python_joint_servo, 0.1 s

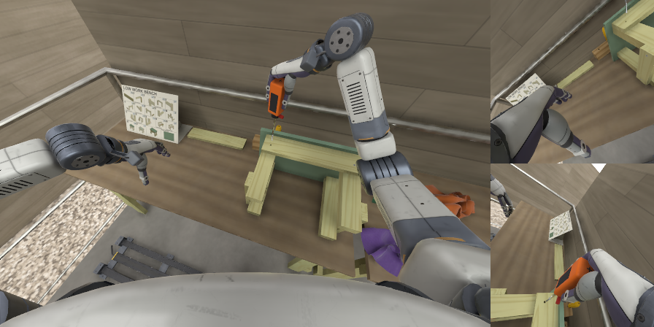R joints 62 22 -26 98 61 -95 -1, 597 -97 503, 7 11 -99, 67 73 13, 38, tips 11 17 128, 20 69 129, -4 69 135, -10 43 56, -22 42 51. L joints 75 83 -81 132 61 -57 42, 450 291 354, 0 0 -100, -97 25 0, 96, tips 15 12 123, 21 -106 124, 4 -107 125, -13 -107 121, -28 -104 102. Torso joints 841. Base. Head 0 52. Camera 126 0 786, 62 0 -79, 0 -100 0
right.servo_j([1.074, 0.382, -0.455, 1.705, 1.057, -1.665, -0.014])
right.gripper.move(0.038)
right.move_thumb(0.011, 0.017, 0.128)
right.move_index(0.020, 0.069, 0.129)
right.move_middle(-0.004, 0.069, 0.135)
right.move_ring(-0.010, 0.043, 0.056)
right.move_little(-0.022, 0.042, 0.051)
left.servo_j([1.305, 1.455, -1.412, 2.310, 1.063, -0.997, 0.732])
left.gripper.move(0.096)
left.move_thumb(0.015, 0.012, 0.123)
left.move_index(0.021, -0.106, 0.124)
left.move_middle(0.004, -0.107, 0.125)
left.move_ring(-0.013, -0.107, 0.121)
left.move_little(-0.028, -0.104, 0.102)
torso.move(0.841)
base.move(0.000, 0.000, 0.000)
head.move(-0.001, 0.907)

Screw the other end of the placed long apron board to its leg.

right.servo_j([1.070, 0.383, -0.456, 1.707, 1.056, -1.662, -0.015])
right.gripper.move(0.022)
right.move_thumb(0.013, 0.033, 0.127)
right.move_index(0.020, 0.061, 0.127)
right.move_middle(-0.001, 0.058, 0.133)
right.move_little(-0.021, 0.041, 0.051)
left.servo_j([1.305, 1.456, -1.412, 2.311, 1.062, -0.997, 0.733])
left.gripper.move(0.095)
left.move_thumb(0.015, 0.013, 0.122)
left.move_little(-0.028, -0.105, 0.102)
head.move(-0.003, 0.907)
